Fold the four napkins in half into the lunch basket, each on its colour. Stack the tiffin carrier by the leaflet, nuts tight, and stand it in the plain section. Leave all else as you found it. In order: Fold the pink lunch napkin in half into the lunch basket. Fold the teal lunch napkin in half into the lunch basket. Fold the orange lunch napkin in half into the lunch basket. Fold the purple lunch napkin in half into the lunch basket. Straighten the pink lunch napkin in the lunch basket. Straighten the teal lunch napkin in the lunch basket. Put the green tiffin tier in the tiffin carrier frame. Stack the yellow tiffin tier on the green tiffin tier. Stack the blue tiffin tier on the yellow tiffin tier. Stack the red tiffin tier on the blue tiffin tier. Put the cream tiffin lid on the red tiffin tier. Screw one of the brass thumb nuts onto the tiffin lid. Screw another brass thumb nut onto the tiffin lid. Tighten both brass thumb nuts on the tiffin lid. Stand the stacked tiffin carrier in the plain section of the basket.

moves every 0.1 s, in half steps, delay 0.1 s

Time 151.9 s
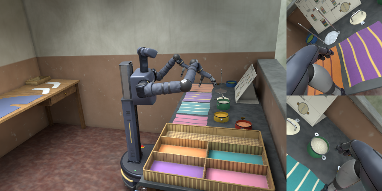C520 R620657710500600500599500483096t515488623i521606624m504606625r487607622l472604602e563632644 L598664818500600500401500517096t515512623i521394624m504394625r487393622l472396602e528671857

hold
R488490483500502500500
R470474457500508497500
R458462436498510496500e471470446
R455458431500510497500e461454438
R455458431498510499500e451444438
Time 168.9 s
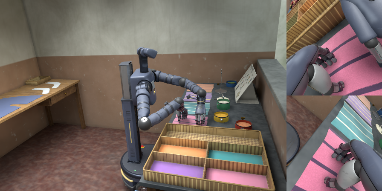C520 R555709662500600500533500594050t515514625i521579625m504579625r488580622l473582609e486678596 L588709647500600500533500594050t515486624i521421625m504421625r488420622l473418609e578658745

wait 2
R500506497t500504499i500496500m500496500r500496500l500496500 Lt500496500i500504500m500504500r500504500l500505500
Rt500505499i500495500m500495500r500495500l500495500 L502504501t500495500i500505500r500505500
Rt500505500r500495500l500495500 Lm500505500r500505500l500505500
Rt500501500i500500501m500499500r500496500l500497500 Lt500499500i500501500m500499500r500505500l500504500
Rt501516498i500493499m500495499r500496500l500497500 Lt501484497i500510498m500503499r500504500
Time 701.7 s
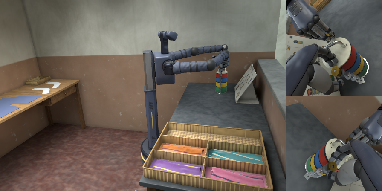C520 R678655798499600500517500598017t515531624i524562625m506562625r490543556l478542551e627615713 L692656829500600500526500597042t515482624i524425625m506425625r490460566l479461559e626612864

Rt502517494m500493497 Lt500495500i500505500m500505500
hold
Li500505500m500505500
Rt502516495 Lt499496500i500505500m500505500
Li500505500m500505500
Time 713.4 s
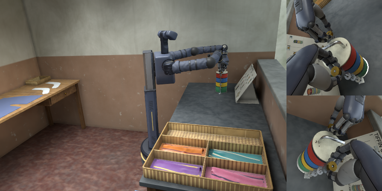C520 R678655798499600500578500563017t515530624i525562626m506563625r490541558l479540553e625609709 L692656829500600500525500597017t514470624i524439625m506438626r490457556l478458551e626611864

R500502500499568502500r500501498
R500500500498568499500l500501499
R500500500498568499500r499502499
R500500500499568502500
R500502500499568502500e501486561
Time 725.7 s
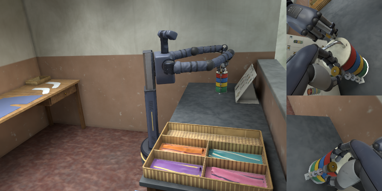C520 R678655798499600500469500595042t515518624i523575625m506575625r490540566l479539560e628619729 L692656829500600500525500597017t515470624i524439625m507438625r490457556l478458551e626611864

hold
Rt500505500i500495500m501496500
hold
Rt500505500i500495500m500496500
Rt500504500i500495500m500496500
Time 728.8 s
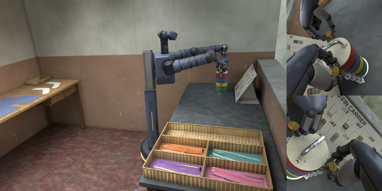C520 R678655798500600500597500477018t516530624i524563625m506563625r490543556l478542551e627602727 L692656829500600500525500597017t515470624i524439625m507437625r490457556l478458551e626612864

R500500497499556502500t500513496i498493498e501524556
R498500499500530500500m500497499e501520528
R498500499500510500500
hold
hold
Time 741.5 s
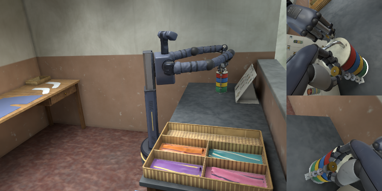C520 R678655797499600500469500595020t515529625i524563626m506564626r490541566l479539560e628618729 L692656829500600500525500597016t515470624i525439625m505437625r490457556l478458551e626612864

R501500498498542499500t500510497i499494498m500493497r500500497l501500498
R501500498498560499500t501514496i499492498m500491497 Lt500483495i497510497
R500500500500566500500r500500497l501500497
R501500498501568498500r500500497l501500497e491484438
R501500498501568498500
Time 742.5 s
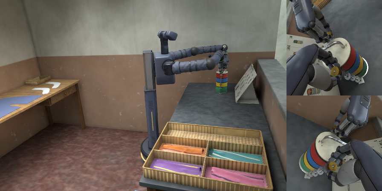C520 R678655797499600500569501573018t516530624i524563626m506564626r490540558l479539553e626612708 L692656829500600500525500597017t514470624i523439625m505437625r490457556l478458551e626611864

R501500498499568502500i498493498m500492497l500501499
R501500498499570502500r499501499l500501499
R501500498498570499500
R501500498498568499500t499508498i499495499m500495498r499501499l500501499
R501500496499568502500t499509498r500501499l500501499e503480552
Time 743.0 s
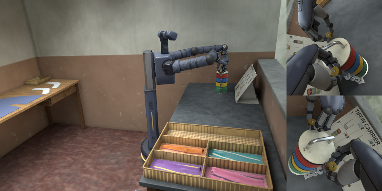C520 R678655798500600500598500518018t517530624i524563625m506563626r490542556l478541552e626604715 L692656829500600500525500597017t514470624i523439625m505437625r490457556l478458551e626611864

R501500496499568502500
R500500497497568500500i499495498
R500500497497568500500t499511497i499494498m499494498
R500500497498568499500t499513496
R500500497500552500500t499514496i499494498m499494497e500522550
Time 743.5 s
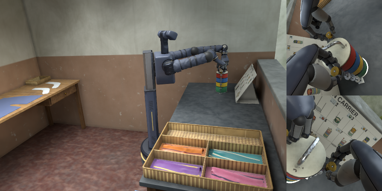C520 R678655797499600500590501456018t516529624i524562625m506562625r490543556l478542551e627602731 L692656829500600500525500597017t514470624i523439625m505437625r490457556l478458551e626611864

R500500497499526502500
hold
Rm500495498
hold
Rt500507498i499497499m500498499
Rt499500500i500499500m500499500
Rt500499500i500502500m500501500
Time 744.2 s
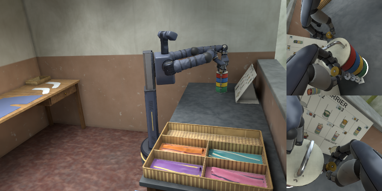C520 R678655797499600499581500441019t516529624i524562625m506562625r490543556l478542551e626604738 L692656829500600500525500597017t514470624i523439625m505437625r490457556l478458551e626611864

Rt500498500i500503500m500503500
Rt500497500i500504500m500505500
R500502500t499493500i500508500m500509500r500499502l500499501
Rt499490499i500510500m500510500r500498506l501497503
Rt499494500r500499504l501498505
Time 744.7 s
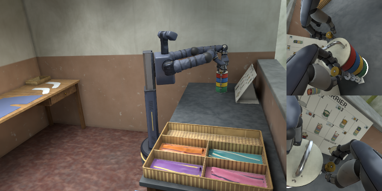C520 R678655797499600499581500441032t516522625i524569625m506569625r490542557l478541551e626604737 L692656829500600500525500597017t514470624i523439625m505437625r490457556l478458551e626611864

Ri499504500m500505500r500499503
Rr500499505l500500502
R500500500500482500500l500501503
R500500500500452500500r500500504
R500498500502432501500l500500503
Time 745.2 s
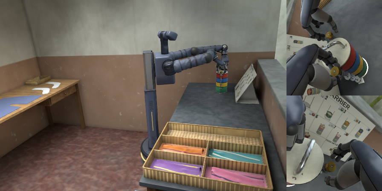C520 R678655797499600499586500449043t515518625i523575625m506576625r490540564l478540557e627604736 L692656829500600500525500597017t514470624i523439625m505437625r490457556l478458551e626611864

R500500500503426500500r500500501
R502500501503426500500e499504429
R502500501500426500500e495504436
R500500500500426500500e495512441
R500500500502426501500e494522445 Lt499482494m501511496
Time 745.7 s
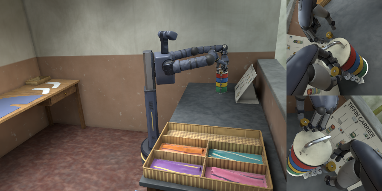C520 R678655797499600499599501516043t515518625i523575625m506576625r490540566l478539559e627605719 L692656829500600500525500597017t514470624i523440625m505437625r490457556l478458551e626611864

R503500500502426501500e495524456
R503500500502426501500e495526466
R500500500502424501500e498530479
R500500500502424501500e500536490
R500502500502426501500e504534505 Le498496499
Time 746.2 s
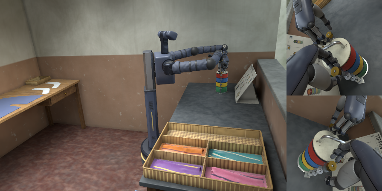C520 R678655797499600499566501576043t515518625i523575625m506576625r490540566l478539559e626612709 L692656829500600500525500597017t514470624i523440625m507437626r490457556l478458551e626611864

R502502501502426501500e504532521
R502500501501424498500e508528536 Le501508498
R502500501501424498500e510518550 Lt501482494
R500502500500424500500
R500500500500424500500
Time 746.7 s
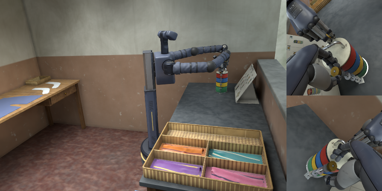C520 R678655797499600500502500600043t515518625i523575625m506576625r490540566l478539559e627619716 L692656829500600500525500597017t514470624i523440625m507437626r490457556l478458551e626612864

R500500500500442500500
R499500502500472500500
R500500500
Lt502483494
hold
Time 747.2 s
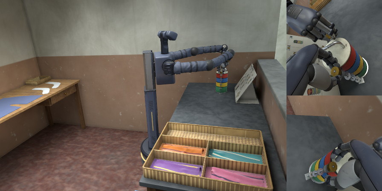C520 R678655797499600500469500595043t515518625i523575625m506576625r490540566l478539559e628619729 L692656829500600500525500597017t514470624i523440625m507437626r490457556l478458551e626612864

Rt500506500i500495500m501496501
hold
Rt500506500i500495500m500495500
Rt500505500i500495500m500494500
Rt500505500i500495500m500494500
Rt500505500i500495500m500495500
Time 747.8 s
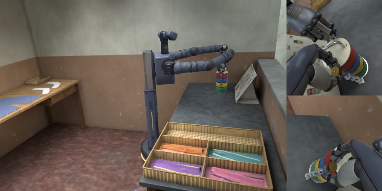C520 R678655797499600500469500595030t515524625i523569625m506570625r490540566l478539559e628619729 L692656829500600500525500597017t514470624i523440625m507437626r490457556l478458551e626612864

Rt500505500i500495500m500494500
Rt500505500i500495500m500494500
Rt500502500i500499500m500499500
Rt500505498i500498499m500497498 Lt503482495
Rt501511496i499496498m500495497r500500497l501500498
Rt501515495i499493498m499492497
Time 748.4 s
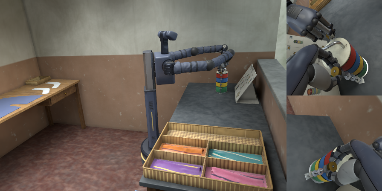C520 R678655797499600500469500595020t515530625i524564625m506565626r490540566l478539559e628619729 L692656829500600500525500597017t514470624i523440625m507437626r490457556l478458551e626612864

R500500500500514500500r500500497l501501497
R502500501500540500500t500511497m500493497r500500497
R503500500500560500500t500508498i499496499m500495498r500500497l500500498e494500428
R501500498500568500500t500509498r500500497l500500498
R501500498500568500500t500511497i499495499m500494498r500500497l500500498 Lt502488497i499506498m499509497
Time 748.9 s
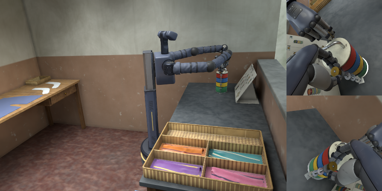C520 R678655797499600500501500600018t515531624i524563625m506564625r490540561l479540555e628620720 L692656829500600500525500597017t515470624i523440625m507437626r490457556l478458551e626612864

R503500500498568499500t501512496i499494498m500493497l500501498 Lm499509496
R503500500498568499500t501513496i499493498m500492497r500501498l500501498 Lt502486496i499507498m499510496
R503500500500568500500r500501498l500501498 Lt503484495i499508497m499511495
R504500498500568500500i499494498l500501498e494462485 Lt503482494i499509497m499512495
R502500497498568499500r500501499
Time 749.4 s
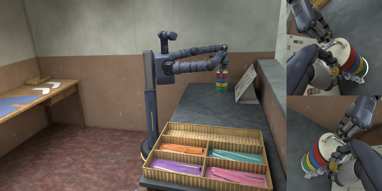C520 R678655797498600500559501581018t516531624i524563625m507564625r490541557l478541552e626615709 L692656829500600500525500597017t515470624i524440625m507437626r490457556l478458551e626612864

R502500497498568499500
R502500497498568499500
R502500497498568499500r499501499
R502500497497570500500e503474542
R502500497497570500500e503474550
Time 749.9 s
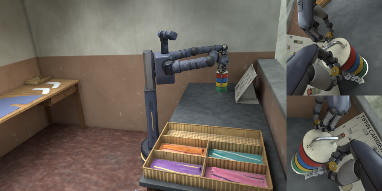C520 R678655798499600500595501531018t516531624i524563625m507564625r490542556l478542551e626607712 L692656829500600500525500597016t515470624i524440625m506437626r490457556l478458551e626612864

R501500496497568500500e503482555
R501500496497568500500e503488560
R501500496497568500500e502492564
R501500496497570500500e501498566
R501500496497570500500e499514567
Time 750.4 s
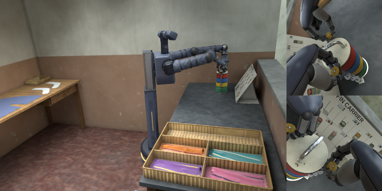C520 R678655798499600500595501469018t517531624i524563625m507564625r490542556l478542551e627602727 L692656829500600500525500597016t515470624i524440625m506437626r490457556l478458551e626612864

R498500496499554502500e500524550
R498500496499526502500e499518524
hold
hold
hold
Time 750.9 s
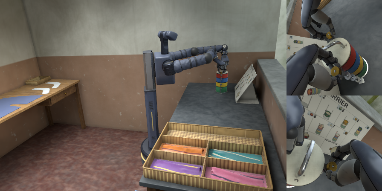C520 R678655798499600500581500442018t517530624i524563625m507563625r490542556l478542551e627606737 L692656829500600500525500597016t516470624i525440625m506437626r490457556l478458551e626612864

Rt499507498i499497499m500497499
Rt500501500i500501500m500499500
Rt500499500i500502500m500502500
Rt500498500i500503500m500503500
Rt499497500i500504500m500504500
Rt499493500i500508500m500508500r500499502l500499501
R500500500500500500500t498490499i500509500m500509500r501497503l500500503
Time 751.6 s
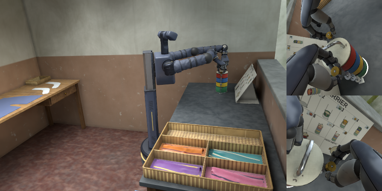C520 R678655797499600500581500442026t517526625i524567625m507567625r490542556l478542551e627606737 L692656829500600500525500597016t516470624i524440625m506437626r490457556l478458551e626612864

Rt498493500r500499506l500499504
R499500502l501497504
Rm499501500r500499503l501498505
R499500502500484500500r500500502
R500500500500454500500r500501503
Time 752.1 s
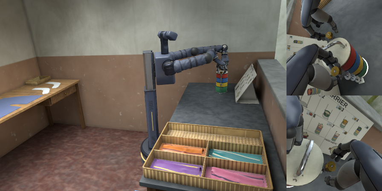C520 R678655797499600500582500443042t515518625i524575625m506575625r490540563l479539557e627606737 L692656829500600500525500597016t516470624i525440625m506437626r490457556l478458551e626612864

R501500498502432501500r500501503l500500502
R501500498502426501500r500500502
R500500500500426500500e499502432
R499500502500426500500r500500501e495504434 Lt501483495
R500500500502424501500e495512441
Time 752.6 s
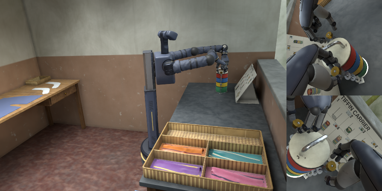C520 R678655797499600499600501501042t515518625i524575625m506575625r490540566l479539560e627606722 L692656829500600500525500597016t516470624i525440625m506437626r490457556l478458551e626612864

R502500501502424501500e494522448
R502498501503426500500e494522455
R502500501502426501500
R501500498502426501500
R503500500502426501500
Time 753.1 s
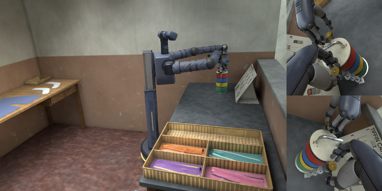C520 R678655797499600499576501566042t515518625i524575625m506575625r490540566l479539560e626611710 L692656829500600500525500597016t516470624i524440625m506437626r490457556l478458551e626612864

R502500501502424501500
R499500502502424501500
R499502502501424498500
R502502501501424498500
R502500501500424500500e508502566
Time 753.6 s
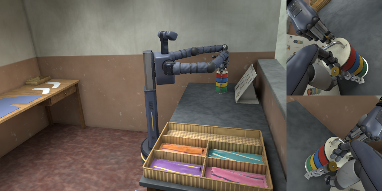C520 R678655797499600500516500599042t515518625i524575625m506575625r490540566l479539560e627620713 L692656829500600500525500597016t516470624i524440625m506437626r490457556l478458551e626612864

R499500502500426500500e508490576
R499500502500442500500
R500502500500470500500
hold
hold
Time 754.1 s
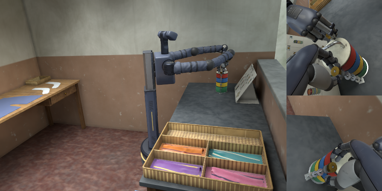C520 R678655797499600500468500595042t515518625i524575625m506575625r490540566l479539560e628619729 L692656829500600500525500597016t516470624i524440625m506437626r490457556l478458551e626612864

hold
R499500502t500506500i500496500m500495500
hold
Ri500496500m500495500
Rt500505500i500496501m500495500
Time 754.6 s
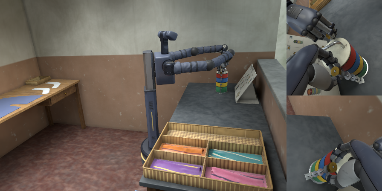C520 R678655797499600500469500595033t515523625i524572625m506571625r490540566l479539560e628619729 L692656829500600500525500597016t516470624i524440625m506437626r490457556l478458551e626612864

Rt500504500i500496501m500495500
Rt500505500i500495500m500495500
Rt500505500i500493500m500495500
Rt500505500i500493500m500495500
Rt500500499i500494500m501500500 Lt500483495
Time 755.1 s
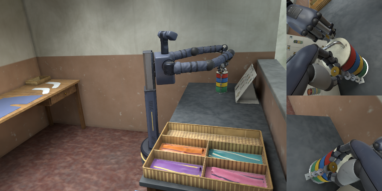C520 R678655797499600500469500595021t515528625i524564626m506564626r490540566l479539560e628619729 L692656829500600500525500597016t516470624i524440625m506437626r490457556l478458551e626612864

Rt500502499i500498499m500499499
Rt500508498i499497498m500496498r500500499l500500499
Rt501514497i499495498m500493498r500500497l501500497
R501500498500516500500t501512497m500494498
R500500500500542500500r500500497
R500500500500560500500r500500497l501500497
